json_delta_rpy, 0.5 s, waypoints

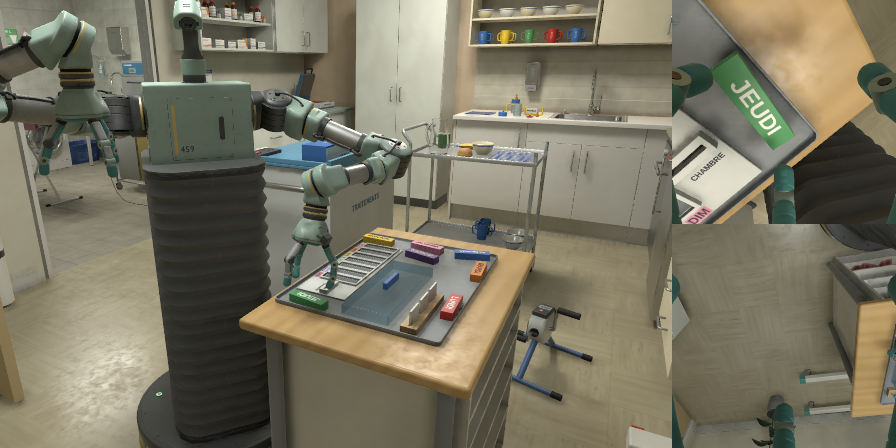R 374 -254 392, 0 0 -100, 0 100 0, 142, tips 0 -82 147, 71 41 147, -71 41 147. L 405 176 83, 15 -23 -96, 50 -82 28, 107, tips 0 63 147, 53 -31 147, -53 -31 147. Base. Camera 1453 -160 584, -88 35 -31, 37 93 0

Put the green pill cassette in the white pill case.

{"right": {"position": {"x": -0.1, "y": 0.1, "z": -0.1}}, "left": {"position": {"x": 6.9, "y": -0.6, "z": 0.9}, "rotation": {"roll": -1.3, "pitch": -0.7, "yaw": 0.0}, "grip": 0.97, "thumb": {"thumb_x": 0.0, "thumb_y": 15.0, "thumb_z": 0.0}, "index": {"index_x": 13.6, "index_y": -7.7, "index_z": -1.2}, "middle": {"middle_x": -13.8, "middle_y": -8.1, "middle_z": -1.0}}, "base": {"forward": 0.0, "left": 0.1, "turn_left": 0.0}}
